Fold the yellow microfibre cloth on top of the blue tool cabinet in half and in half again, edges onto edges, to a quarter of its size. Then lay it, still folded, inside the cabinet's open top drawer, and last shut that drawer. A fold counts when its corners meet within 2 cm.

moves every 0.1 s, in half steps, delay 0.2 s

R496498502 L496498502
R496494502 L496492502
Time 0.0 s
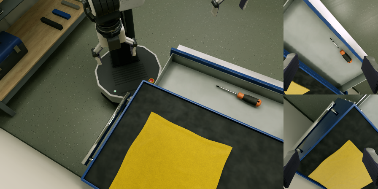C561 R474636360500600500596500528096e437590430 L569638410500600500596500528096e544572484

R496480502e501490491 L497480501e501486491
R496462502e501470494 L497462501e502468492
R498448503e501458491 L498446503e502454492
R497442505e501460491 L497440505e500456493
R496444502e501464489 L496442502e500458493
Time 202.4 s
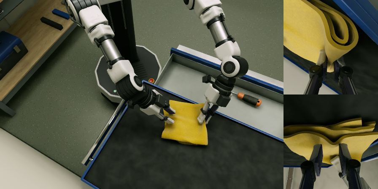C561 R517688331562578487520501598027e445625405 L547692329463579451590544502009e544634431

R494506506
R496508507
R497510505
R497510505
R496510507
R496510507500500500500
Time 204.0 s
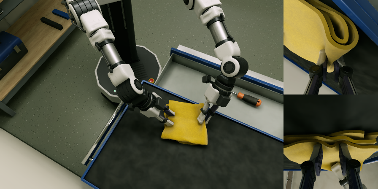C561 R517693331562578487520500598027e445629405 L547692329463579451590544502009e544634431

R496500507500500500492
hold
hold
hold
R497500505500500500491
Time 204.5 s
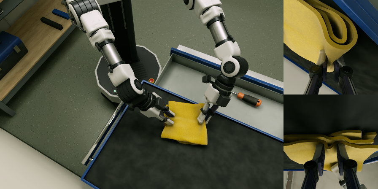C561 R517693331562578487520500598019e445628405 L547692329463578451590544502009e544634431

hold
R496502507
hold
R496500507500500500494
R496502507500500500494
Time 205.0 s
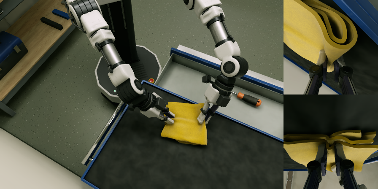C561 R517693331562578487520500598012e445629405 L547692329463579451590544502009e544634431

R495502504500500500495
R495502504500500500495
hold
hold
R497492505
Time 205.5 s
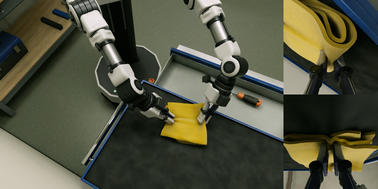C561 R517693331562578487520500598008e445629405 L547691329463578451590544502009e544634431

R499482506
R501472505
R503464506
R503460506
R501458505
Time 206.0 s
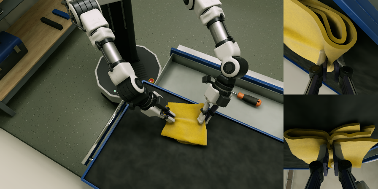C561 R518690331562578487520500598007e445628405 L547692329463579451590544502009e544634431

R499468506
R499476506
hold
hold
hold
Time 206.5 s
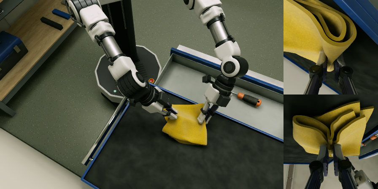C561 R519682331562578487520500598007e446625406 L547692329463578451590544502009e544633431

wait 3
R493496508
hold
hold
R493498508
hold
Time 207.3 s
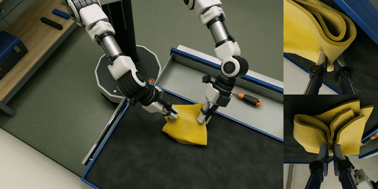C561 R519682331562578487520500598007e446625406 L547692329463578451590544502009e544634431

hold
R497490505 L497484505499500495500
R498482503498502499500 L498470503494502490500
R499474502499506497500 L500454500491502483500
R502468501498508496500 L499446497490504481500
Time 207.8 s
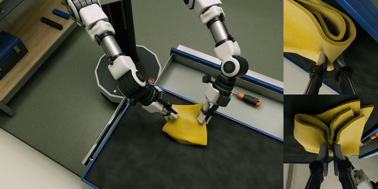C561 R519682331562578487520500598007e446625406 L547690328464579450591542502009e544633431

R503464502498508496500 L500440496490504478500
R503466499499508497500 L500440493490504478500
R503466499499508497500 L501442494489504480500
R502464497499508495500 L502444492489504480500
R506458494496508491500 L503444490488506481500
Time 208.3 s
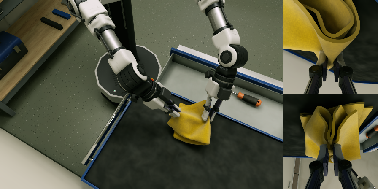C561 R521674329562576483526500596007e446621407 L548677326475579444596527496009e541619432

R504456493495508488500 L504442489485506482500
R505456491494510487500 L504442489484506484500
R503456490495510485500 L504442489484506484500
R505456491495510485500 L504444489484508484500
R503456490495510485500 L507444488484508484500
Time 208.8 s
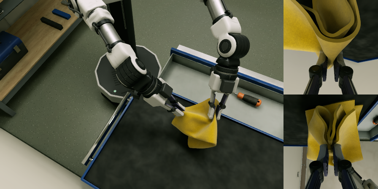C561 R523664326567570476534501594007e446617408 L550664322484576436599512489009e539611433

R504466493494508490500 L505458491486506488500
R502476497497506494500 L502468497489502491500
L499484502
R495494504
hold
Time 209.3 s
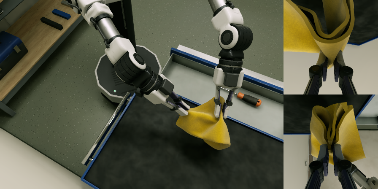C561 R525656323571563469540501592007e446614408 L552654319488569429599500484009e538608434

hold
L497498505
hold
hold
hold
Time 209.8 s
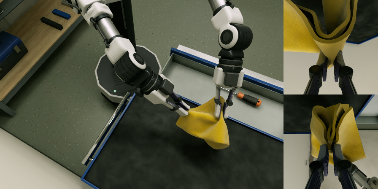C561 R525656323571563469540501592007e446614408 L552653318489569429599500484009e538607434

hold
hold
hold
hold
R489504507501494498500 L490510506504502493500
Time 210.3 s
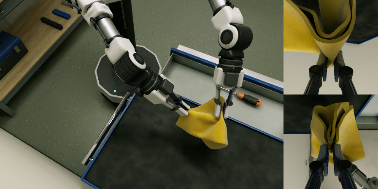C561 R525656323571563469540501592007e446614408 L552653318488569429599500484009e538607434

R481512510499488497500 L482522508508502486500
R472520509499482497500 L471536506510502478500
R468522512500480500500 L465538505512502475500
R464524514502482504500 L460540509512500475500
R462522515503486506500 L459540511512500479500
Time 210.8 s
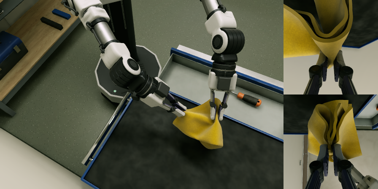C561 R522659323574563475532500595007e444614407 L548659319494574433598491483009e535608433

R461520517503490511500 L455538514510498483500
R459518516504496516500 L455536514510498487500
R457518515505500519500 L454532513509498489500
R460518514505500519500 L455534514508498491500
R462518515503500518500 L454534513508498491500
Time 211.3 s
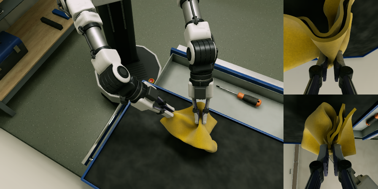C561 R513665325570570483523500597007e440614405 L538669320507580440596478482009e526611431

R462518515504500514500 L455536514507498492500
R463516513502500508500 L457536515507498495500
R463518513 L457538515508498498500
R465518512 L458538513508498498500
R465520512 L458540513507498500500
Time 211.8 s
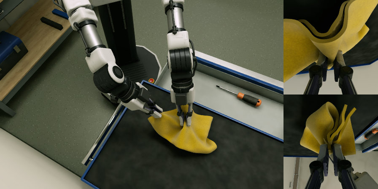C561 R504670327562577485524500597007e438609406 L527678322512583446595474482009e517614429

R468520512 L463542513506500506500
R468522512 L464542514505500512500
R475518511 L472534512502500513500
R483510506 L481522510501500510500
L491510508
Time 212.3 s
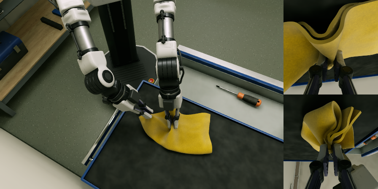C561 R496676329562577485524499597007e434604406 L518688323509587451596479482009e513621428

R497500505
R499498506
hold
hold
R496502502 L501498505499500502500
R496508500 L501500505500500504500
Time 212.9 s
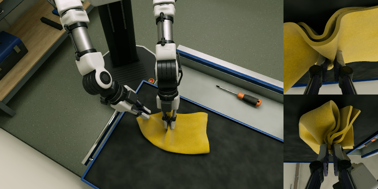C561 R494677329562577485524500597007e433603405 L516690324506587451597483482009e513623428

R492516498 L501502505500500507500
R492520498 L501502505501500510500
R489524499497498501500 L503500506501500510500
R491524499 L503500506502500513500
R491522499 L500500507502500513500
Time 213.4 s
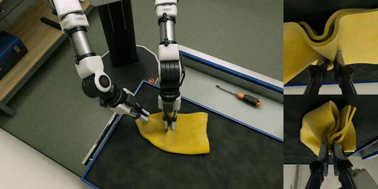C561 R493681328562577486524499597007e433606404 L516691324502588452598488482009e514623427

R492522498 L501502505501500510500
R491524499500498500500 L500502507501500510500
R491524499 L500504507501500510500
R495518501 L500500507499500509500
R496510502 L502500508501500505500
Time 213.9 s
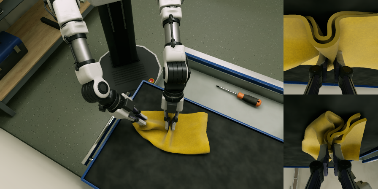C561 R491687327562578486522500598007e432610402 L516692324494588453598497482009e517626427

R498504503 L502498508
hold
L500498507499500502500
hold
L499498509
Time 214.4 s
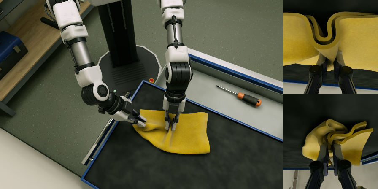C561 R490689326562577486522500598007e431612401 L517692323492588454598500482009e518628427

hold
hold
R500498504500498500500
hold
R500498504
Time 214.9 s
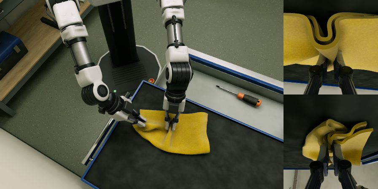C561 R490689326562578486522500598007e431612401 L517692323491588454598500482009e518628427

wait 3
R503498502 L499496509
L499496511
R502498504
hold
hold
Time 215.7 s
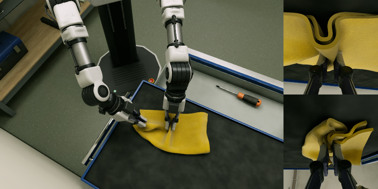C561 R491689326562578486521500598007e431613401 L517692324491588454598500482009e518627427

hold
R501496503 L500498507500500500510
R501494503499502502500 L500498507500500500518
R500492504
R498490508500504500500 L498494508500500500513
